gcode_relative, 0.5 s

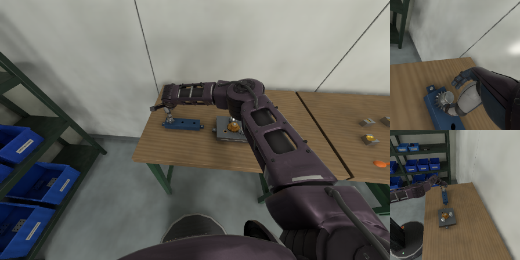R 624 57 84, -1 0 -100, 97 25 -1, 42, tips 12 12 104, 20 66 105, 6 66 105, -8 33 56, -18 32 50. Base. Head -8 51. Camera 127 -11 552, 62 -9 -78, -14 -99 0

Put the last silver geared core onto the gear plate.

G91 G1 X-0.1 Y-1.8 Z-3.7 A0.0 B0.0 C0.0 S41.9
